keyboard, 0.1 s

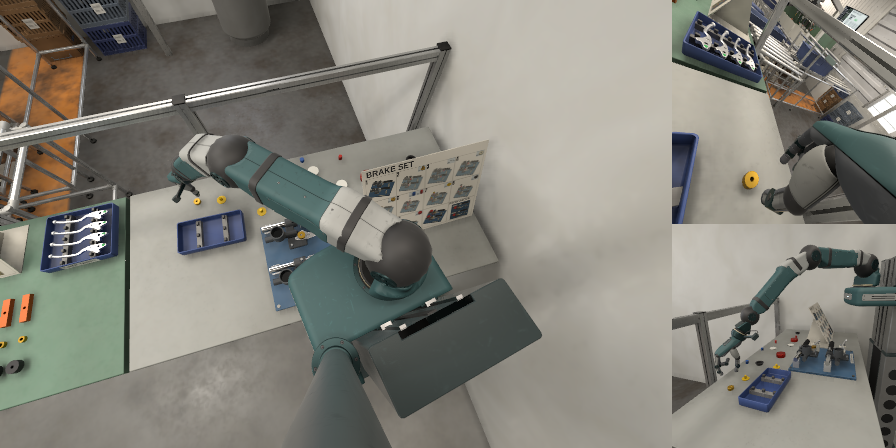R -531 853 476, 2 100 -1, -87 2 50, 26, tips 15 18 125, 15 75 125, 7 43 74. Base. Head -25 68. Camera 934, 0 93 37, 100 0 0

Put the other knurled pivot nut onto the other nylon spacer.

> a1 f4
